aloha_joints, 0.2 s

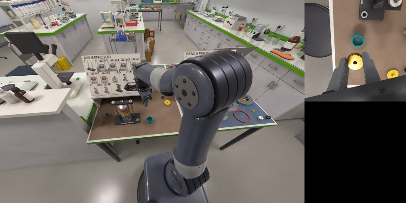R joints -22 20 91 0 70 -87, 430 148 268, -1 -1 -100, 94 33 -1, 26. Torso joints 528. Base. Head -6 49. Camera 18 146 751, 65 -7 -75, -11 -99 0
[-0.380, 0.345, 1.580, -0.002, 1.225, -1.526, 0.24, 0.528, 0.000, 0.000, 0.000, -0.106, 0.855]

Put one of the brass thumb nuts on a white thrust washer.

[-0.444, 0.420, 1.476, 0.002, 1.247, -1.621, 0.15, 0.528, 0.000, 0.000, 0.000, -0.106, 0.855]
